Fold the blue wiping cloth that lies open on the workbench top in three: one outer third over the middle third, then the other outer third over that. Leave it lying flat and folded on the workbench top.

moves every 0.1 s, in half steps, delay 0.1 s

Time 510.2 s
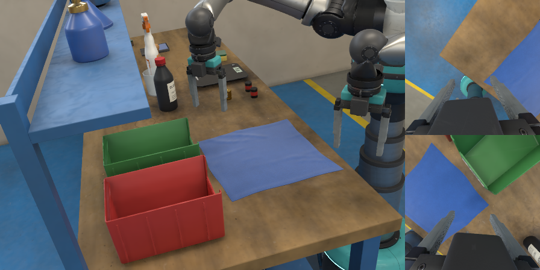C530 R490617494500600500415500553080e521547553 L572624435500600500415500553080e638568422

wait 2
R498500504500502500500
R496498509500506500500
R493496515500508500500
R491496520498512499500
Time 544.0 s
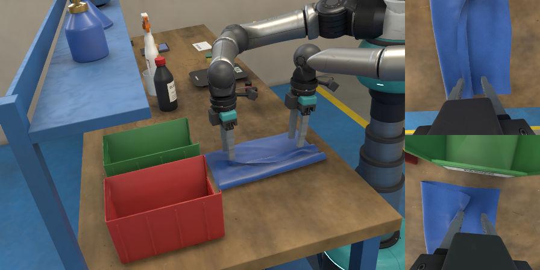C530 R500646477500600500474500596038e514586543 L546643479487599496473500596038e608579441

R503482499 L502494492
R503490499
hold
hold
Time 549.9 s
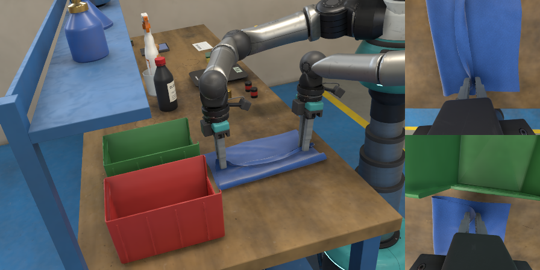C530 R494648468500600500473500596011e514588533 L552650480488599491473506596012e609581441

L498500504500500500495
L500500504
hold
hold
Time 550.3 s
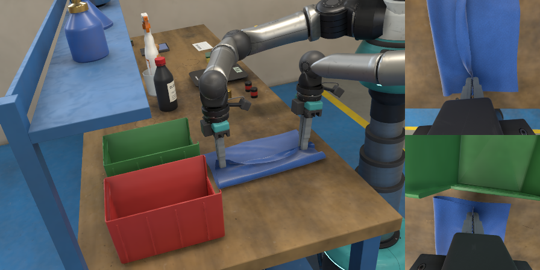C530 R494648468500600500473500596002e514588533 L552650481488599491473506596003e608581441

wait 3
R501492498 L501492498e504504497
R501482498 L501482498
R500474496 L502476496502500501500
R501472494 L503476495
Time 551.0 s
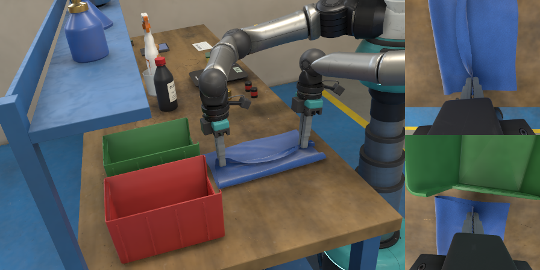C530 R494647468500600500473500596002e514586533 L552648481488599491474505596003e609581441

R502468490 L502472490
R503468488 L502472490
R503470488 L503474488502500501500
R505470485 L502476486
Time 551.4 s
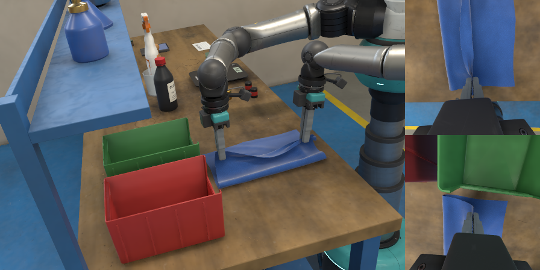C530 R495640466500600500473500596002e514584531 L552642479488599492473505596003e610578439

R507470481 L504478482503500499500
R506470477 L505480480504500500500
R509474471 L505482476504500502500
R511476467 L507484475504500502500
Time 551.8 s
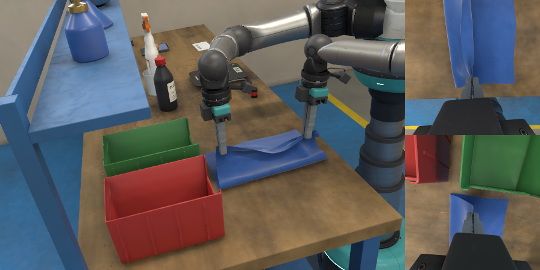C530 R496634462500600500473500596002e514582527 L553637475487599494474502596003e613576437

R509484467 L508488473
R509492467 L508492473
R509496467 L508496473
R511498467 L509500471
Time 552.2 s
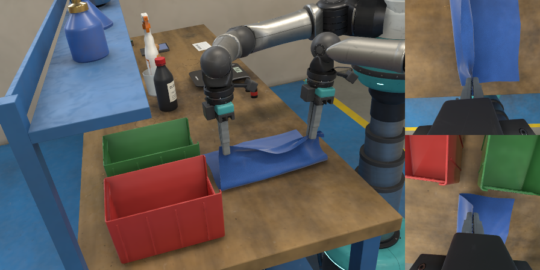C530 R498630455500600500473500596002e516581519 L555634470487599496474501596003e618575433

R510500469 L509500471
R508500473 L507502475
R506500477 L506500478
R505500480 L505500480
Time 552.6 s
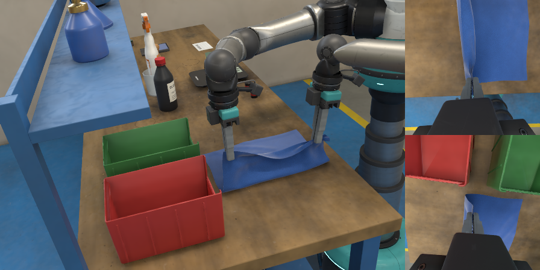C530 R500630448500600500473500596002e518581513 L556634464487599496474501596003e622575430

R501500487 L504500486
hold
R500500500
L499500502
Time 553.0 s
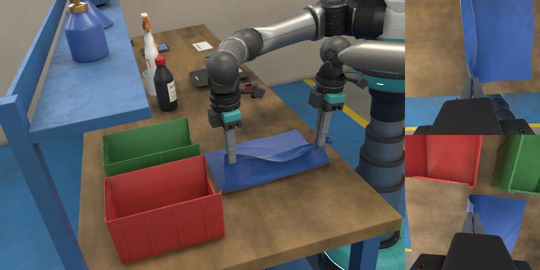C530 R501630446500600500473500596002e519580510 L557634461487599496473501596003e623575429

hold
hold
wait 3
R500498500 L500494500
R501496498 L499488497
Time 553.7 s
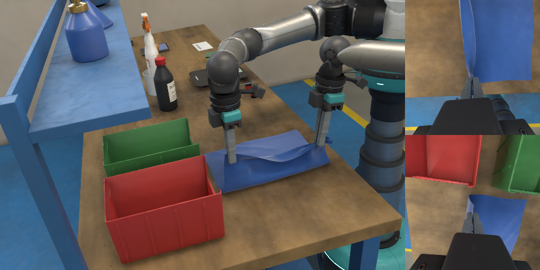C530 R501630446500600500473500596002e519580510 L557634461487599496473501596003e623575429

R502496496 L499484497
R502498496 L500482496
R501498498 L501482498
R501498498 L501486498
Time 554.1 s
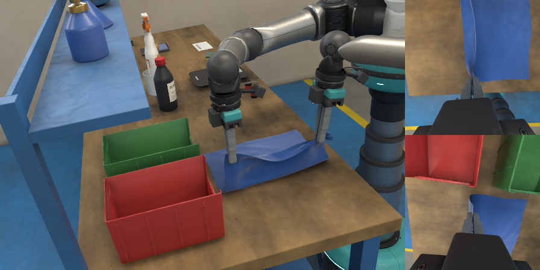C530 R501629445500600500473500596002e519580509 L557631461487599496474501596003e623573429

L500492500
hold
hold
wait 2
R498502504496500498500 L499506502498500499500
